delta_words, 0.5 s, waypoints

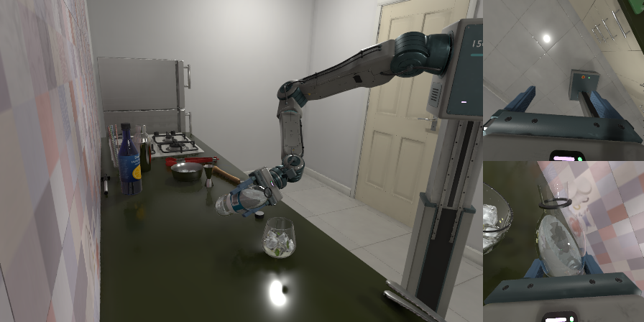R 5 367 779, -78 34 -53, -50 -85 19, 63. L 959 62 390, 0 100 0, -93 0 35, 110. Camera 476, 1 29 96, 100 -2 0

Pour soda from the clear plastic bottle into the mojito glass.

R left 1 down 9 near 10 tipaway 14 ccw 6 tipleft 9 close 6 L right 1 tipaway 0
